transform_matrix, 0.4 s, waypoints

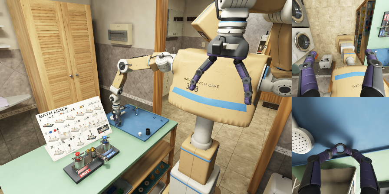R 98 -657 22, 0 0 -100, 23 97 0, 19, tips 0 -16 145, 0 19 146. L 386 121 595, 1 0 -100, 0 -100 0, 126, tips 0 75 146, 0 -74 147. Base. Camera 832 220 759, -72 -57 -40, -62 78 1
right matrix: -0.973 0.230 -0.004 0.098 0.230 0.973 -0.001 -0.657 0.003 -0.002 -1.000 0.022; gripper: 0.019; thumb: 0.000 -0.016 0.145; index: 0.000 0.019 0.146
left matrix: 1.000 -0.002 0.014 0.386 -0.002 -1.000 -0.001 0.121 0.014 0.001 -1.000 0.595; gripper: 0.126; thumb: 0.000 0.075 0.146; index: 0.000 -0.074 0.147
base: 0.000 0.000 0.000

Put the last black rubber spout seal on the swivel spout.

right matrix: -0.973 0.230 -0.005 0.099 0.230 0.973 -0.003 -0.658 0.004 -0.004 -1.000 0.031; gripper: 0.003; thumb: 0.000 -0.014 0.144; index: 0.000 0.010 0.143
left matrix: 1.000 -0.002 0.013 0.387 -0.002 -1.000 -0.001 0.119 0.013 0.001 -1.000 0.595
